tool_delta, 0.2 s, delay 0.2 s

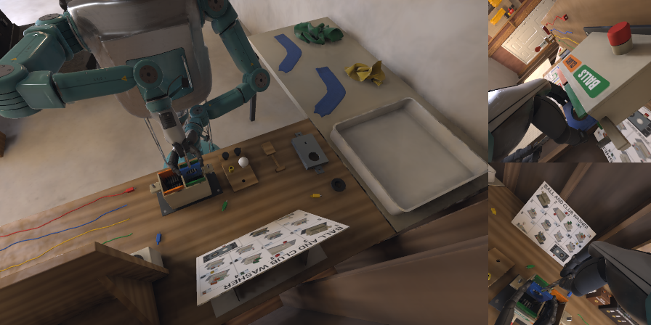R -184 569 386, 0 100 0, 40 0 -92, 2, tips 16 36 124, 23 51 124, 7 53 125. L -189 694 394, 41 3 -91, 91 0 41, 65, tips 16 -6 125, 22 -86 125, 4 -86 125. Base. Camera 863, 0 86 51, 100 0 0

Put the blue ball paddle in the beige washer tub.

R500500499500500500498t500506498i499498499m500496498 L501500497500500500505t500503500i500497500m500497500
